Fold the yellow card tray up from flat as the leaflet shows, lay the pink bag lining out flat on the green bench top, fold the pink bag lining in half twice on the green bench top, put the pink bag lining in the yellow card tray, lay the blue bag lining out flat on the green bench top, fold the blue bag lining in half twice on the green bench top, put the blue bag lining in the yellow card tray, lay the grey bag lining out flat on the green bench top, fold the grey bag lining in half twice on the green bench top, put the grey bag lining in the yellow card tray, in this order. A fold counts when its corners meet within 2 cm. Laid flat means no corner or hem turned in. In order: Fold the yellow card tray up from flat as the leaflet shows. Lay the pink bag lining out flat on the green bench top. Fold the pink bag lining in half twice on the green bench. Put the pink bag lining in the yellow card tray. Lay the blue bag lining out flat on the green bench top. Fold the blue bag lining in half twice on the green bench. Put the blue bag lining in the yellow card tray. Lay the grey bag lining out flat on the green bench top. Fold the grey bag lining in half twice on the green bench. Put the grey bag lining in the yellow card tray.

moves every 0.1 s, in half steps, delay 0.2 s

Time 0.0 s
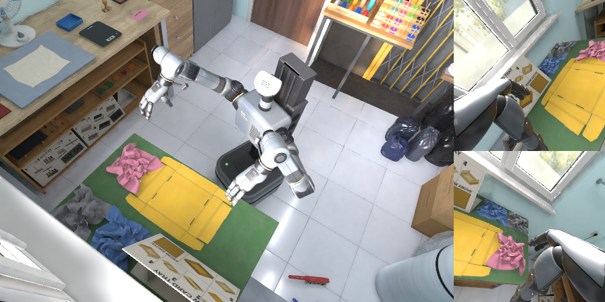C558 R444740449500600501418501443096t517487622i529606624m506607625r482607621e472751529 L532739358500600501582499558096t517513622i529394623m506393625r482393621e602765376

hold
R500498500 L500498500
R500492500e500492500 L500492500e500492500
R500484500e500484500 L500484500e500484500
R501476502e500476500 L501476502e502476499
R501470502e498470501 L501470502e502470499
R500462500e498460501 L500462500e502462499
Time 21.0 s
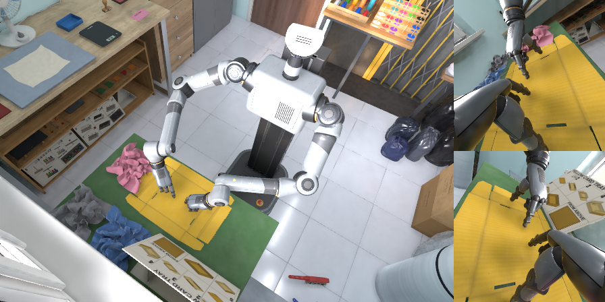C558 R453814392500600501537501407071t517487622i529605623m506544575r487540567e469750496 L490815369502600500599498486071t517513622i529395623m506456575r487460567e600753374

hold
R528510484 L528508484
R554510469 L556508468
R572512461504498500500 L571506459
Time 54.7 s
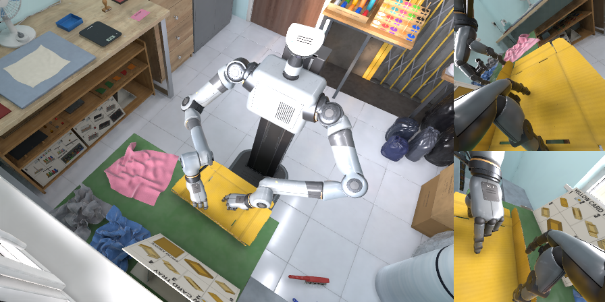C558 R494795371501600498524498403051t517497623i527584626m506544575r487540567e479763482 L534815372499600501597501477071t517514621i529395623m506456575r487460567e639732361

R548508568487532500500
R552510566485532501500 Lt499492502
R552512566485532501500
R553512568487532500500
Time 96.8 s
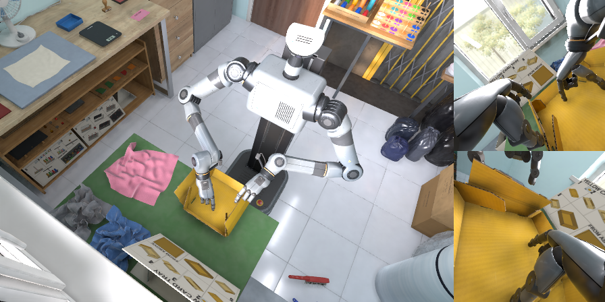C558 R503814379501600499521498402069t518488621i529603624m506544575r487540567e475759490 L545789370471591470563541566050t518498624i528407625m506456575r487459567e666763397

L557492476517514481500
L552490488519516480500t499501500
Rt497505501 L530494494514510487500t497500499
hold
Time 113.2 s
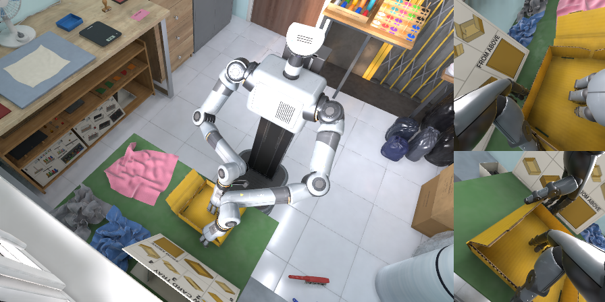C558 R520809372512597523453526415096t517486621i529607623m506603625r482607621e493770466 L512803336525596510588473539096t512514620i529395624m506393624r482393621e609741364

Rt501509503m500514499 Lt511492503i500501500
R496532500512500492500m500514498 Lt511492503
Rm500515498 Lt512491503
Lt511491503
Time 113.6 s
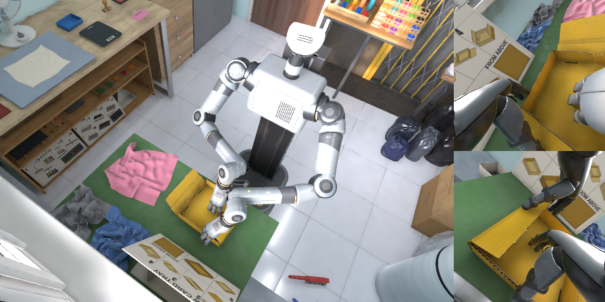C558 R520809372512597523453526416096t517487622i529606623m506604626r482607621e493770466 L512803337517598507589481542096t514514621i529394623m506393624r482393621e612743364

Rm500516497 Lt511492502
Lt510494502
Rm500517496 L493512499t509495501
Lt506497500
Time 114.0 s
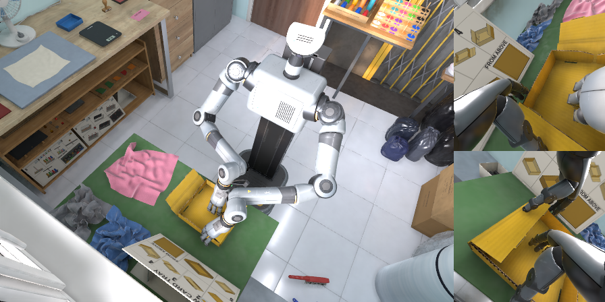C558 R520809372512597523453526416096t517488622i529606623m506604626r482607621e493770466 L512803338517598507589481542096t518511622i529394623m506393624r482393621e612743364

Rm500518496 Lt505498500
hold
Rt501507502 L494510496501498502500t502498500
Rm500519496
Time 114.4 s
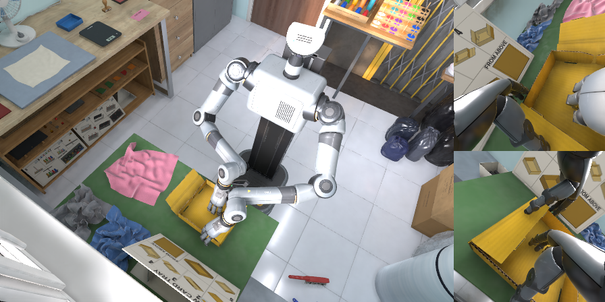C558 R520809372513596523453527416096t517488622i529606623m506605625r482607621e493770466 L512803338517598507589481543096t521511622i529394623m506393624r482393621e612743364

Lt501498500
Rt501506502 Lt501498501
Rm500520496 Lt500498501
Rt501505502 Lt500497501
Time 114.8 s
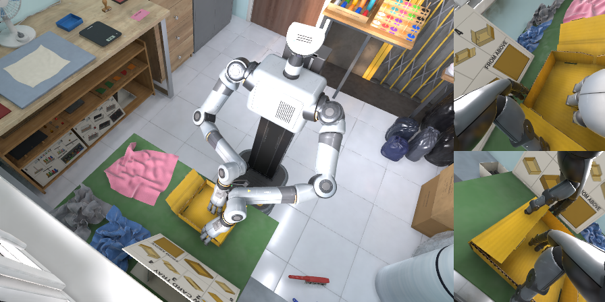C558 R520809372513596523453526416096t517488622i529606623m506605625r482607621e493770466 L511803338517598507589482543096t520512621i529393623m506393624r482393621e612743364

Rm500521496
Rt502505502 L497512495t500497501
Rm500521495
hold
Rm500522495 Lt500497500
Rt501504501 Li500501500
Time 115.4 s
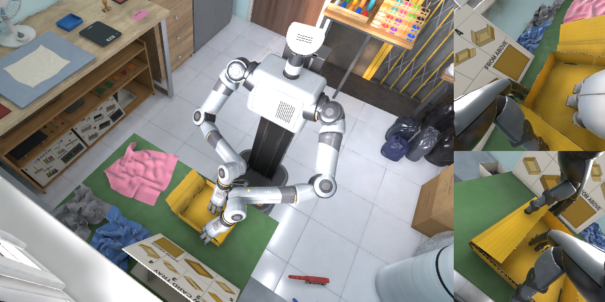C558 R520809372513596523453526416096t517488622i529606623m506605625r482607621e493770466 L511803338517598508588482543096t518511621i529393623m506393624r482393621e612743364

Lt499497500
Rm500523494
Rt501503501 Li500503501
Rt501502501 Li499506502
Li499507503
Rt500502500m500524493 Li499509503
Rt500502500
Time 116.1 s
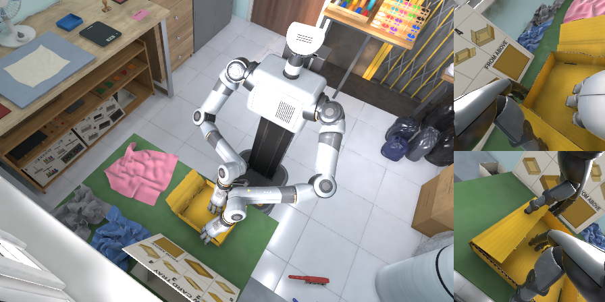C558 R520809372513596523453526416096t517488622i529606623m506605625r482607621e493770466 L511803338517598508588482543096t518511621i529394623m506393624r482393621e612743364

Lt500497501i499509502
hold
Li499509502
Lt500496501i499509502
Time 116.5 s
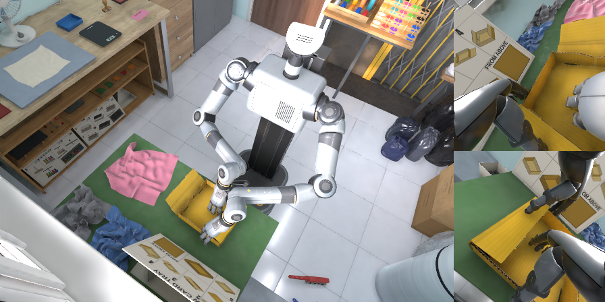C558 R520809372513596523453526416096t517489622i529606623m506605624r482607621e493770466 L511803338516598508588482543096t517512621i529397624m506393624r482393621e612743364

Rm500525493 Li499509502
Li499510502
Li499511503
Li499512503
hold
Rt500502500m500525494
hold
Rt500503500
hold
R493522499t499508503i499492502m500508499r500497500
R493486499t499506502i499486502m500494501r501492500
R495446498508498494500i498484501m500488500r501488500
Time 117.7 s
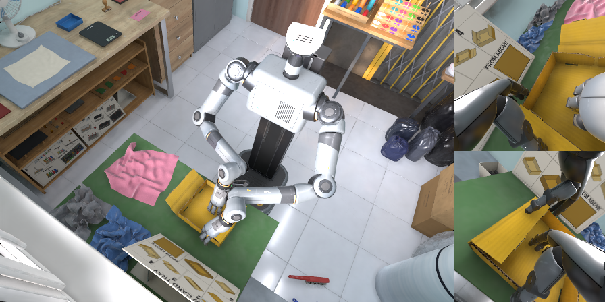C558 R520809372513596523453526416096t518491622i529606623m506605624r482607621e493770466 L511803338516598508588482544096t517511621i529398625m506393624r482393621e612743364

R500432496498488496500t499502500i499488500m500487500r501488500
R507450501488478497500i499489500m500489500r501488500
R510476502481472498500i500495500m500489500r501488500 Lt499496501i499507501
R511492499480472496500t500499500i500495500m500488500r501489500 Li500505501
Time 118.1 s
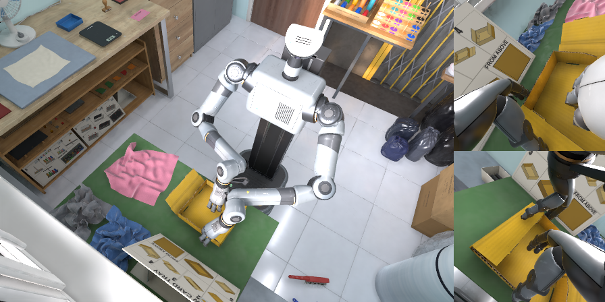C558 R520800372513596524459527413079t517496624i527589625m506595624r483593621e491769465 L511804337516598508588482544096t518511621i528403626m506393624r482393621e612743364

R509500500479470497500t500508501i500497500m500499500r500495500
R509500500479470497500t501525501i499488499m500498500r500497500 Li500503500
R511498499479470497500t500505500i500498500m500496500 Li500502500
R511500499478472495500t500504499m500495500 Li500501500
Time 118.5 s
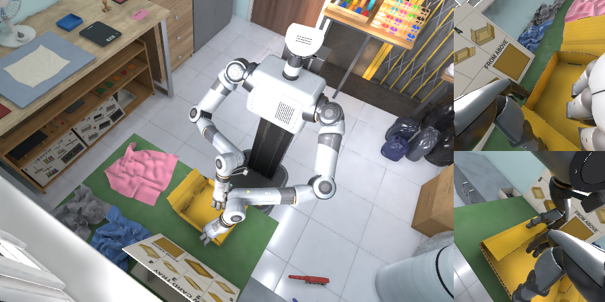C558 R522798372511599511479513403070t517498624i527582625m506586624r484582621e488769473 L511804338517598508588481543096t517512621i528405626m506393624r482393621e612743364

R509500500478472495500t500498499m500496500 Li500501500
R509500500479470497500 Li500501500
R508500498477470498500t500504500e482490531
R509502500479472497500t500505500i500498500m500499500
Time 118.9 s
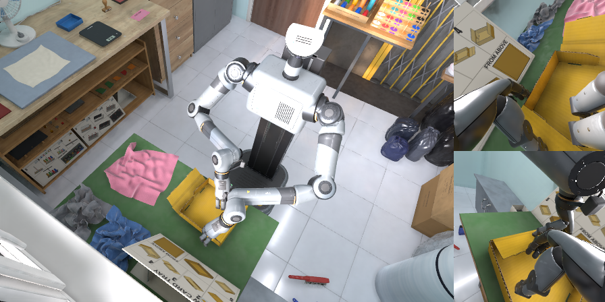C558 R524797371512599497501497400058t517507624i527580625m506582624r484582621e485768480 L511804338517598508588481543096t517511622i528404626m506393624r482393621e612743364

R509500500479472497500t501519498i499490499m500494499
R508500498479470497500t500502500i500501500m500499500
R506502499479470497500i500503500m500501500
R506502499479470497500
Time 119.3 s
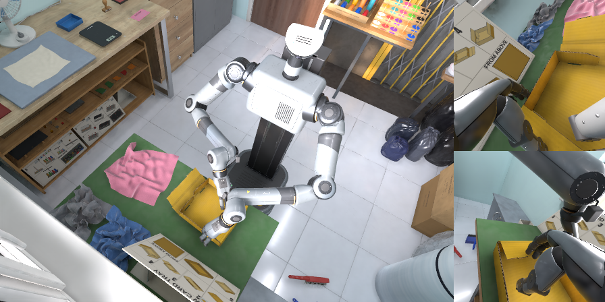C558 R526797371515598484522481404043t517518623i526575624m506578624r484581621e481766486 L511804338517598508588481543096t517511622i528404626m506393624r482393621e612743364

R508502498478470495500
R508502498478470495500t500499500
R508500498479470497500
R508504498479472497500
